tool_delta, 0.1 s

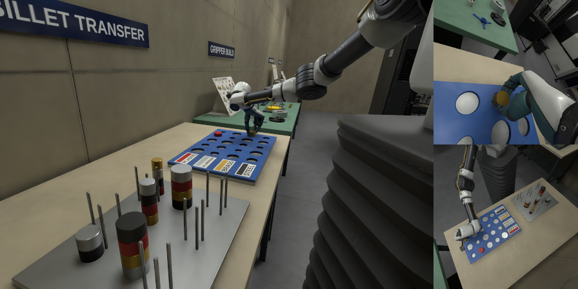R 184 301 1053, 0 100 0, 80 0 61, 31, tips 14 24 124, 24 70 125, 5 69 125, -10 43 56, -22 42 51. Base. Camera 339, 1 34 94, 100 -3 0

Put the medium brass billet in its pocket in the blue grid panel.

R499500507500500500485t503534487i497481494m500483493r500500500l500500500 B500500500
